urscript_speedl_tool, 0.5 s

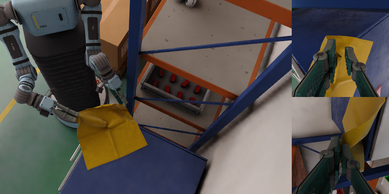R -226 1141 401, 91 29 -30, -26 96 12, 2. L -11 1181 505, 46 77 -45, 56 -64 -53, 15. Camera 2367, 8 91 41, 100 -8 0

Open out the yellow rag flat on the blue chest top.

speedl(in_tool([0.000, 0.000, 0.000, 0.00, 0.00, 0.00]), a=5) # right
rq_move(255) # right
speedl(in_tool([-0.016, 0.018, -0.036, -0.08, -0.11, 0.13]), a=5) # left
rq_move(232) # left
